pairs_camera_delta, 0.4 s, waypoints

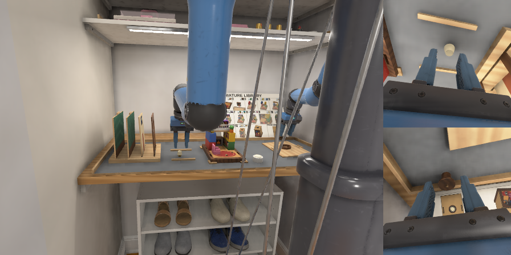R 531 34 1146, -6 88 46, -99 1 -15, 46. L -46 73 868, -6 92 39, -99 0 -15, 36. Base. Camera 328, 2 -98 -22

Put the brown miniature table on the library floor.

R: position x=+0 y=+14 z=+6 rotation rx=-0.3 ry=+0.5 rz=+0.1 grip=+3 | L: position x=+0 y=+0 z=+0 | base forward=+0 left=+0 turn_left=+0.0
